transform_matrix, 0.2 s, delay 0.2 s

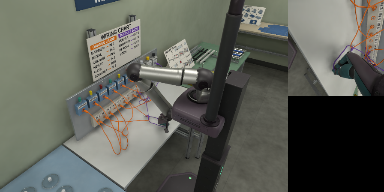R 273 -58 21, -17 -62 -77, 93 16 -34, 0, tips 9 45 124, 18 48 125, 6 46 64, -10 43 56, -22 42 51. Base. Camera -252 930 1055, 49 -66 -58, -81 -59 0
matrix: -0.334 0.926 -0.174 0.273 0.771 0.162 -0.616 -0.058 -0.542 -0.340 -0.768 0.021; gripper: 0.000; thumb: 0.009 0.045 0.124; index: 0.018 0.048 0.125; middle: 0.006 0.046 0.064; ring: -0.010 0.043 0.056; little: -0.022 0.042 0.051
base: 0.000 0.000 0.000

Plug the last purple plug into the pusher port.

matrix: -0.335 0.926 -0.174 0.273 0.771 0.163 -0.615 -0.058 -0.541 -0.340 -0.769 0.022; gripper: 0.012; thumb: 0.015 0.028 0.124; index: 0.015 0.067 0.126; middle: 0.006 0.043 0.074; ring: -0.010 0.040 0.065; little: -0.021 0.039 0.059
